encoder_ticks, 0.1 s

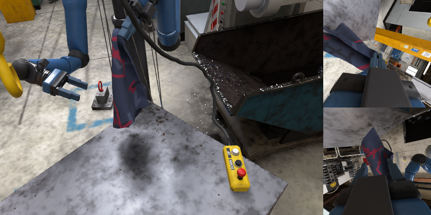R joints 34 12 107 75 -109 115, 501 -250 1064, 37 85 -38, -92 39 0, 60. L joints -17 43 119 32 -109 78, 577 -54 1292, 48 -67 -57, 33 -46 82, 4. Torso joints 708. Camera 1293 -76 1623, -73 12 -67, 22 97 -6
2429,2185,3270,2899,805,3352,60,1853,2532,3402,2412,804,2937,4,708

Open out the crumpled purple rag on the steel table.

2429,2185,3270,2899,805,3352,60,1853,2531,3402,2413,805,2936,2,708
